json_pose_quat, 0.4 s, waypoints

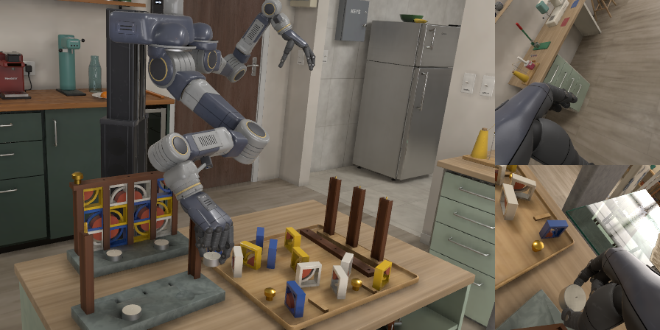R 279 -615 118, 0 0 -100, 90 -43 0, 19, tips 15 23 124, 15 70 125, 6 44 63, -9 41 57, -20 39 53. L 430 383 444, 0 0 -100, -100 0 0, 96, tips 15 12 123, 21 -106 124, 4 -106 125, -13 -107 122, -28 -104 102. Base. Camera 402 -1561 604, -6 96 -28, 99 9 7
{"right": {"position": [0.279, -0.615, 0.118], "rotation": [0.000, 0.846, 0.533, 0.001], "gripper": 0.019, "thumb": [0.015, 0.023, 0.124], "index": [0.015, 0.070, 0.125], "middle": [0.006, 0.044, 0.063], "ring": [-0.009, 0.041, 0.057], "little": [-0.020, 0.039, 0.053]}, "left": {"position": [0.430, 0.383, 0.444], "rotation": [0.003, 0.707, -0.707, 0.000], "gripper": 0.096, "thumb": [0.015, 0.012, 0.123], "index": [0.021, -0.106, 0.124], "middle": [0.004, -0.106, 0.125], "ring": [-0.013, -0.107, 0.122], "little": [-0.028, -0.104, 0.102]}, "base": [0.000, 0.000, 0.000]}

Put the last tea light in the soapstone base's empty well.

{"right": {"position": [0.231, -0.637, 0.073], "rotation": [-0.001, 0.811, 0.585, 0.001], "gripper": 0.004, "thumb": [0.016, 0.033, 0.122], "index": [0.016, 0.060, 0.123], "ring": [-0.010, 0.041, 0.058]}, "left": {"position": [0.430, 0.382, 0.444]}}
